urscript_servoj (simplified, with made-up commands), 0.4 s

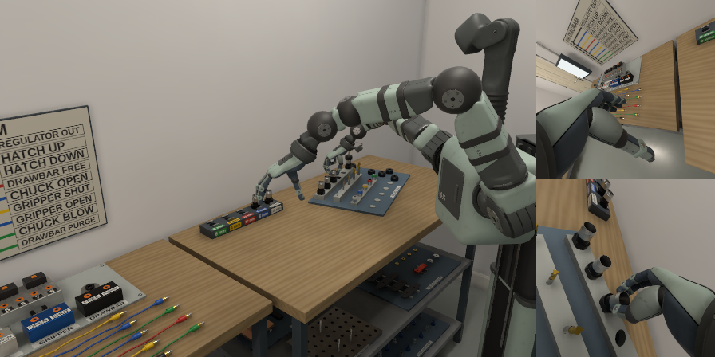R joints 130 62 -65 50 -66 -17 -22, 330 -707 937, 0 0 -100, 100 -9 0, 18, tips 13 24 104, 20 53 105, 5 55 105, -8 34 49. L joints 153 1 31 91 32 -26 0, 570 71 1155, 0 0 -100, -100 0 0, 81, tips 13 10 103, 18 -89 104, 3 -89 105, -11 -90 102. Torso joints 741. Base. Camera 594 1081 1579, 1 -94 -35, -100 0 -3
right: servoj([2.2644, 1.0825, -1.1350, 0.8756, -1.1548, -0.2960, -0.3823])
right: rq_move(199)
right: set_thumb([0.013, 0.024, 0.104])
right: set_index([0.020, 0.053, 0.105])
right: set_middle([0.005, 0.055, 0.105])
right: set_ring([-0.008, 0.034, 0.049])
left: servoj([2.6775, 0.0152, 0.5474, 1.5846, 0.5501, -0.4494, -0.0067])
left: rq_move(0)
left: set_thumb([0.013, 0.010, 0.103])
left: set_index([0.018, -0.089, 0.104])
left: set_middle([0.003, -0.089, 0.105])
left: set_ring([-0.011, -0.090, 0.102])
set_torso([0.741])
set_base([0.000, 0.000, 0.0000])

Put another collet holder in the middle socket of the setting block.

right: servoj([2.3999, 0.9462, -1.2830, 0.9440, -1.2127, -0.3221, -0.2930])
right: rq_move(246)
right: set_thumb([0.014, 0.041, 0.099])
right: set_index([0.018, 0.045, 0.103])
right: set_middle([0.005, 0.046, 0.102])
right: set_ring([-0.008, 0.035, 0.047])
left: servoj([2.6760, 0.0169, 0.5460, 1.5839, 0.5490, -0.4489, -0.0081])
